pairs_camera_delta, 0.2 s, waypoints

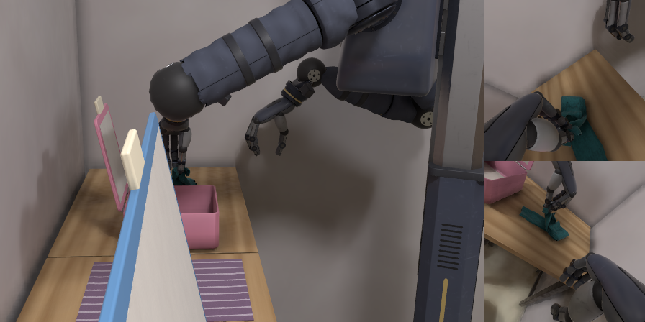R 65 -28 1618, -1 96 29, -100 -1 0, 38, tips 15 20 124, 21 73 125, 4 73 125, -12 74 121, -28 76 109. L -142 12 1491, 0 97 23, 22 23 -95, 0, tips 14 -40 126, 19 -53 126, 5 -51 126, -12 -47 122, -28 -49 110. Base. Camera 510, 1 -96 -28

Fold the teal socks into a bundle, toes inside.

R: position x=+0 y=+0 z=+0 grip=+1 thumb thumb_x=+0 thumb_y=+0 thumb_z=+0 index index_x=+0 index_y=+0 index_z=+0 middle middle_x=+0 middle_y=+1 middle_z=+0 ring ring_x=+0 ring_y=+0 ring_z=+0 little little_x=+0 little_y=+0 little_z=+0 | L: position x=-3 y=-5 z=+8 rotation rx=-2.0 ry=+2.9 rz=+0.6 thumb thumb_x=+4 thumb_y=-31 thumb_z=-14 index index_x=+0 index_y=+18 index_z=-7 middle middle_x=+0 middle_y=+9 middle_z=-5 ring ring_x=+0 ring_y=+0 ring_z=+0 little little_x=+0 little_y=+0 little_z=+0 | base forward=+0 left=+0 turn_left=+0.0
